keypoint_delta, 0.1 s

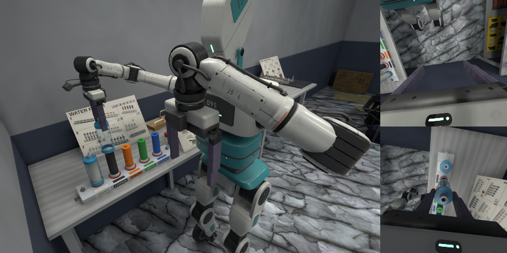R -397 404 768, 0 100 0, -66 0 75, 55. L -4 330 398, 0 100 0, 67 0 -74, 128. Base. Camera 1516, -1 48 88, 100 2 0

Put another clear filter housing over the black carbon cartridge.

R501503499493500507506500492 L500500500 B500500500
